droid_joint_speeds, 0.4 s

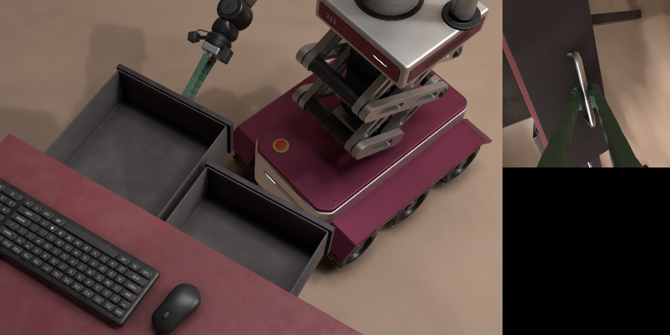R joints 103 110 53 112 -22 -4 -12, 491 -207 574, 86 28 -42, -40 -13 -91, 5. Torso joints 86. Camera 1134 773 2198, -34 -38 -86, -77 64 2

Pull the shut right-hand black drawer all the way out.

[0.07, -0.01, -0.02, 0.03, -0.02, 0.03, -0.01, 1.00, 0.000]
